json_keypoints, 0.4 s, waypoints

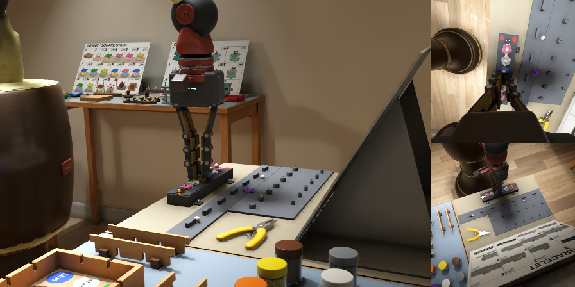R 519 -149 48, 0 0 -100, 98 -18 0, 8. Camera 636 -1063 287, -9 97 -21, 100 9 -2
{"arm": {"points": [518.7, -149.2, 167.8, 505.3, -146.7, 47.7, 532.9, -151.8, 47.8]}}

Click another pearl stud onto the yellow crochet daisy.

{"arm": {"points": [518.5, -149.2, 167.2, 497.6, -145.1, 47.1, 540.2, -153.0, 47.2]}}
